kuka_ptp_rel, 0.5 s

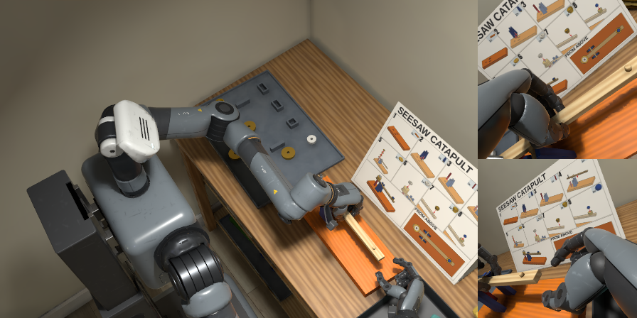R joints -7 46 17 93 114 -66 4, 505 -369 117, 1 93 -37, 100 -2 0, 24, tips 17 18 123, 26 74 125, 6 44 75, -13 40 67. L joints 65 8 -73 92 27 -93 89, 509 -184 131, -1 -1 -100, -100 4 1, 14, tips 17 -30 124, 25 -61 125, 6 -61 124, -14 -43 56. Torso joints 635. Camera -1 -751 1562, 21 52 -83, 85 -52 -11

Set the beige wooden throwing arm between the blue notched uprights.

R: GRIP(23.8)
L: PTP_REL {A1 -0.72, A2 -0.12, A3 -0.81, A4 -0.67, A5 -0.72, A6 0.98, A7 0.26}
L: GRIP(0.0)
